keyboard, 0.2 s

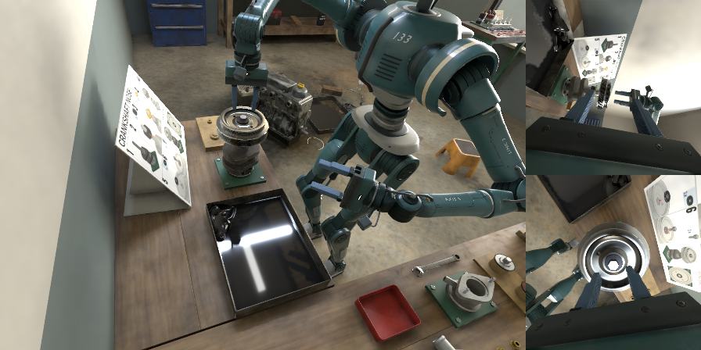R -9 433 723, 0 100 0, -100 0 -7, 45. L 193 477 497, -92 0 39, 2 -100 3, 66. Base. Camera 699, 7 70 71, 99 -11 0

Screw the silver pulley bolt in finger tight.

R> d9 r18 w29
